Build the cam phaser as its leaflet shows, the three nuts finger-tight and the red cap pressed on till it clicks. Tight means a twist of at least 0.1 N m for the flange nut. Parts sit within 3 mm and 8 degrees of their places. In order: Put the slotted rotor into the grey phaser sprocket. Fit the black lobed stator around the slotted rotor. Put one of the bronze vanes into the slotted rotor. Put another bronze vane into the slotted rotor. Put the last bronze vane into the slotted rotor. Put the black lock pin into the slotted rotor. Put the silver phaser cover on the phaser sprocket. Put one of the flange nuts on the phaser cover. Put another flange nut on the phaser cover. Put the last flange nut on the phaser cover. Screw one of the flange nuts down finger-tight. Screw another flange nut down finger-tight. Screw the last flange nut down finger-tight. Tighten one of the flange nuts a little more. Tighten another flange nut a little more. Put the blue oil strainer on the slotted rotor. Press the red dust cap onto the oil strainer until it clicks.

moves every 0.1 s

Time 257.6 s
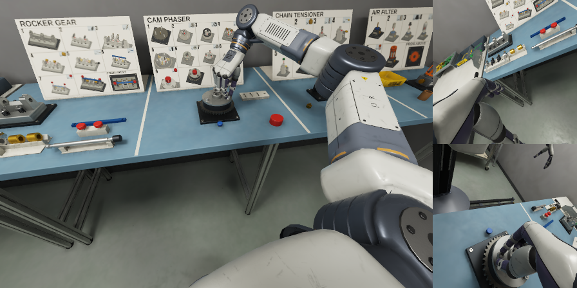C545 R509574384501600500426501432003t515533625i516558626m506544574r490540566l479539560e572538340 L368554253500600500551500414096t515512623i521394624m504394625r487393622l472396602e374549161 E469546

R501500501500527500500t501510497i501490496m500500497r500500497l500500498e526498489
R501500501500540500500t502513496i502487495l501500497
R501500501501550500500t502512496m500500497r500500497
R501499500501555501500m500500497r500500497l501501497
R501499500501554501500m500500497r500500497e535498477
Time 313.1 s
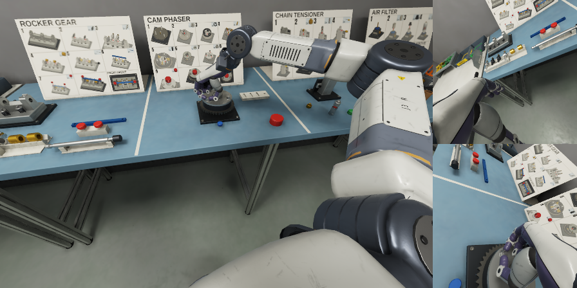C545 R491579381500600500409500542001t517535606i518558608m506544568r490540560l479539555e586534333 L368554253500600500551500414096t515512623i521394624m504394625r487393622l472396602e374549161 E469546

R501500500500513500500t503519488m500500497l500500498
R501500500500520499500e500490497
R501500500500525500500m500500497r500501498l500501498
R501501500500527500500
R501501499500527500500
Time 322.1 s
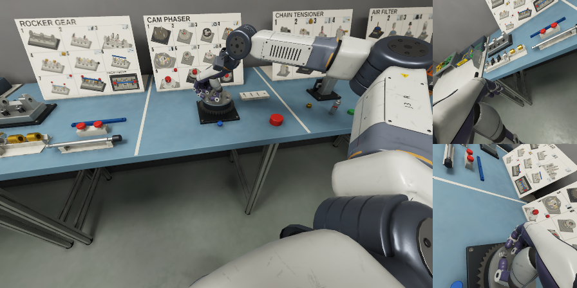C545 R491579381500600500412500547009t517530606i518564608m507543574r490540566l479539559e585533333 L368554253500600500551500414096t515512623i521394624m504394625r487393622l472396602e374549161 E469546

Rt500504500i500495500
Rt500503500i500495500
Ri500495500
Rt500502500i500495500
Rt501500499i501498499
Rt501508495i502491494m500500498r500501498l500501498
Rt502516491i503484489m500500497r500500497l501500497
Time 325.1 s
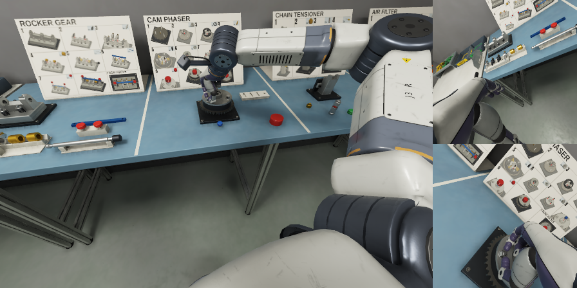C545 R492579381500600500466500594005t514532606i518559608m507545562r490542556l478542551e580525333 L368554253500600500551500414096t515512623i521394624m504394625r487393622l472396602e374549161 E469546

Rt502492501i499508500m500499505r500499502l500500502
Rt503496500m500499506r500499506l501498505
Rt503499500i500503500m500500506r500500505l501497505
Rm500500506r500499503l500499504
R500499500m500499505r500500502l500500503
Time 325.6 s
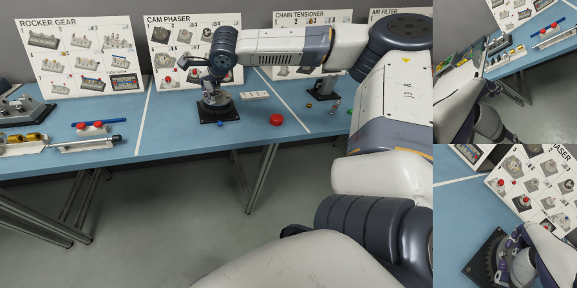C545 R492579381500600500466500594013t517527607i518566608m507544571r491541562l478540556e580525333 L368554253500600500551500414096t515512623i521394624m504394625r487393622l472396602e374549161 E469546

R500498500m500499504
R500494500m499499503r499501503l500500502
R501491500r500500502
R500488500m500500501r500500502
R500487500l501499501
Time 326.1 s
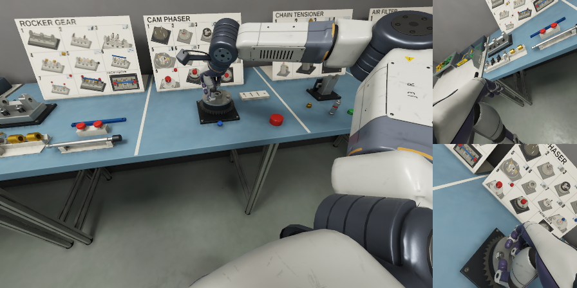C545 R492575381500600500466500594012t517528607i518565608m506543574r490541565l478540559e580524333 L368554253500600500551500414096t515512623i521394624m504394625r487393622l472396602e374549161 E469546

R500491500r500499501
Rr500499501
R500500500
hold
R500500500500499500500
R500502500500490500500
R500503501500479500500
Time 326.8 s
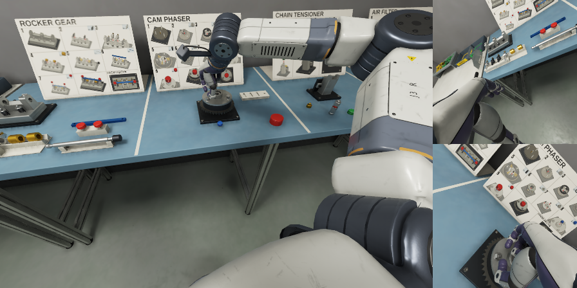C545 R492573381500600500460500592012t517528607i518565608m506543574r490540566l479539559e581524333 L368554253500600500551500414096t515512623i521394624m504394625r487393622l472396602e374549161 E469546

R499505501500472500500e511510498
R499505501500471500500
R499505500500471500500
R500505501500472500500
R500505501500471501500
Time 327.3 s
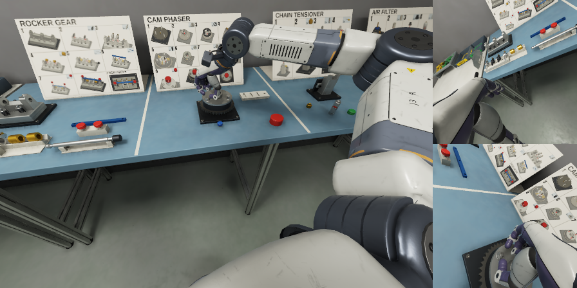C545 R491576381501600500421501561012t517528607i518565608m506543574r490540566l479539560e585530332 L368554253500600500551500414096t515512623i521394624m504394625r487393622l472396602e374549161 E469546

R500504501500472501500
R500506500500479500500
R500508500500487500500
Re500500500
R500502500
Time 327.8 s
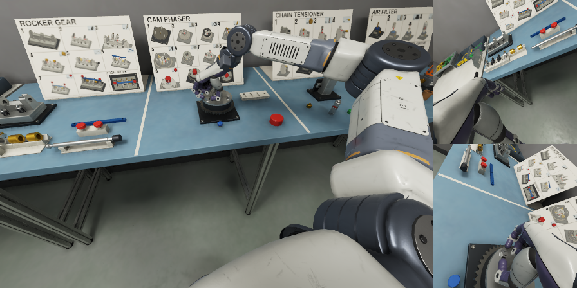C545 R491579381500600500405500533012t517528607i518565608m506543574r490540566l479539560e585534334 L368554253500600500551500414096t515512623i521394624m504394625r487393622l472396602e374549161 E469546

hold
hold
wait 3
R501500500
hold
hold
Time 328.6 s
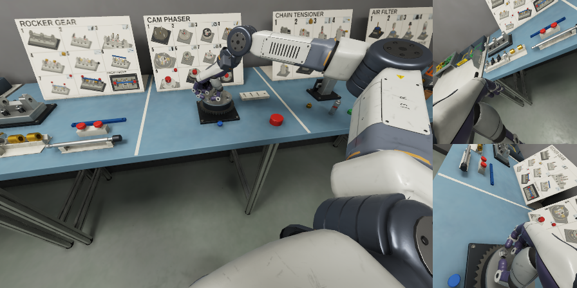C545 R491579381500600500406500533012t517528607i518565608m506543574r490540566l479539560e585534334 L368554253500600500551500414096t515512623i521394624m504394625r487393622l472396602e374549161 E469546

hold
Rt500505500i500495500
hold
Ri500495500
Rt501503499i501495500
Ri501495500
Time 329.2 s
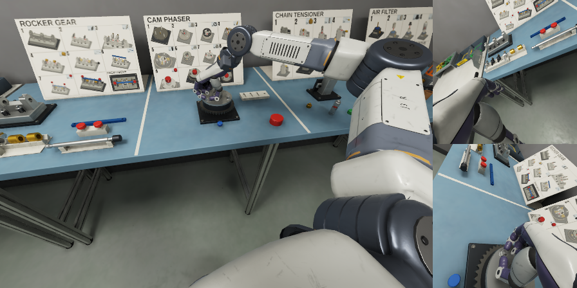C545 R491579381500600500406500533004t517533607i518560608m507543574r490540566l479539560e585534334 L368554253500600500551500414096t515512623i521394624m504394625r487393622l472396602e374549161 E469546

Rt500502500i500499500
Rt500500499i500497498
Rt501509495i502489494m500500497r500501498l500500498
Rt502516490i504483489r500500497
Rt502518489i504481487m500500497l501500497
Rt502519489i504479486m500500497r500500497
R501501499500501500500m500500497r500500497l501501497
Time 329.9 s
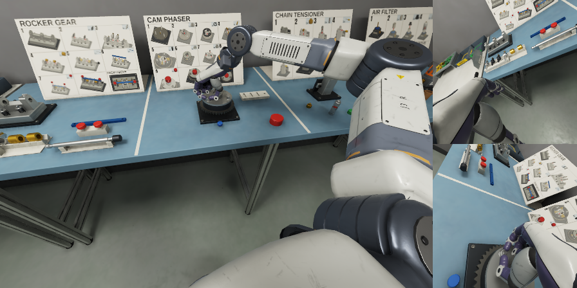C545 R491579382500600500406500533001t518535606i519558608m507543570r491540562l479539556e585534334 L368554253500600500551500414096t515512623i521394624m504394625r487393622l472396602e374549161 E469546

R500501499500504500500m500500497
R501501499500507499500t502519488i504479485m500500497r500500497l500500498
R501501499500513499500m500500497l500500498
R501501499500522500500m500500497r499501497l500500498
R501501499500528500500
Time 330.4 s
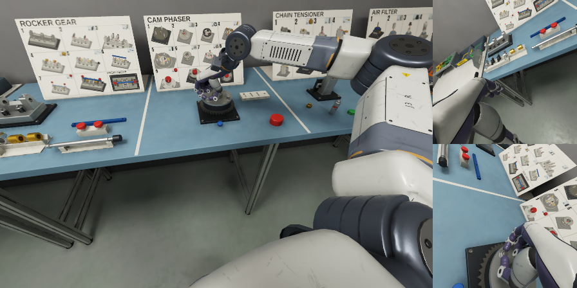C545 R491579381500600500417500555001t515535606i519558609m507544565r490540558l479540553e586532333 L368554253500600500551500414096t515512623i521394624m504394625r487393622l472396602e374549161 E469546

R502501499500530500500m500501497l500501498e498487497
R502502500500531500500
R502502499500531500500t507520487r500501499l500501499
R501502499500531500500
R500502498500531500500
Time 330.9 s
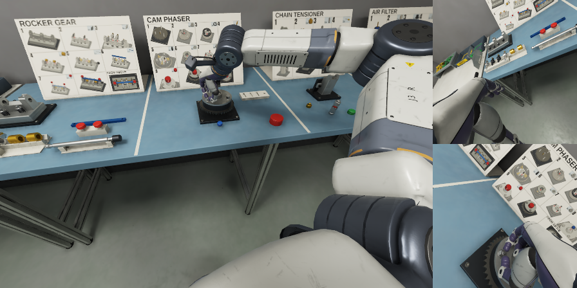C545 R492579381499600500457500590001t515535606i518557609m507545563r490542557l478541551e583527332 L368554253500600500551500414096t515512623i521394624m504394625r487393622l472396602e374549161 E469546

R499501498500531499500r500501499l500501499e479485505
R498501498500531499500
R498501498500526499500
R498501498500518500500
R497501498500510500500
